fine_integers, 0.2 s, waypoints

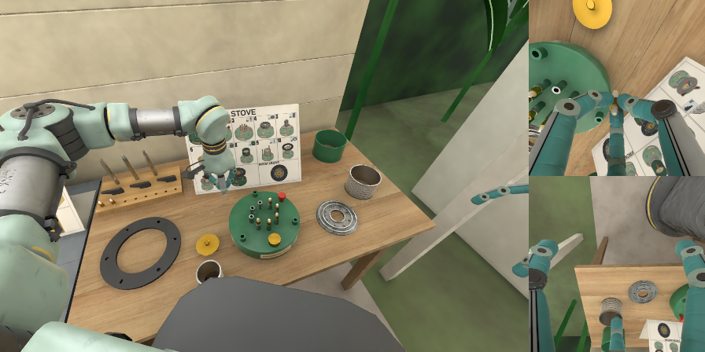R 378 -401 298, 0 0 -100, 1 100 0, 142, tips 0 -82 147, 71 41 147, -71 41 147. L 499 224 150, 0 1 -100, 4 100 1, 7, tips 0 9 146, 11 -6 146, -11 -7 146. Base. Camera 105 15 640, 68 14 -72, 20 -98 0
37834,-40087,29768,-138,-31387,40,14210,0,-8184,14667,7074,4077,14673,-7075,4074,14673,49932,22400,15047,-620,-31380,-94,729,0,901,14561,1143,-631,14559,-1100,-670,14582,0,0,0

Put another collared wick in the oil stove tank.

37826,-40102,29766,-138,-31391,43,14210,0,-8180,14669,7073,4070,14675,-7073,4070,14675,50550,15778,15328,201,-31392,28,0,0,75,14139,-71,-32,13937,276,-35,13783,4,-5,-4
